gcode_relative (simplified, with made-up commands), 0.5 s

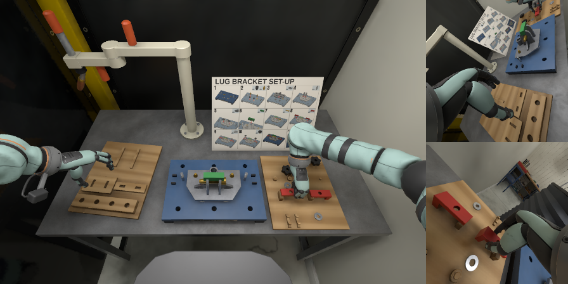R 368 -280 57, 0 0 -100, -100 0 0, 10, tips 13 22 104, 13 53 105, 5 37 54. L 347 317 212, 0 -1 -100, -77 64 0, 60, tips 13 -3 104, 20 -75 105, 5 -75 105. Base. Head 0 50. Camera 83 1 689, 62 0 -78, 0 -100 0

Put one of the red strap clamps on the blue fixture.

T1 G91 G1 X-0.2 Y0.3 Z11.0 A0.0 B0.0 C-0.2 S0.0
T1 M100 (middle) 0.0 1.0 -0.5
T2 G91 G1 X0.0 Y0.0 Z0.0 A0.0 B0.0 C0.0 S59.7
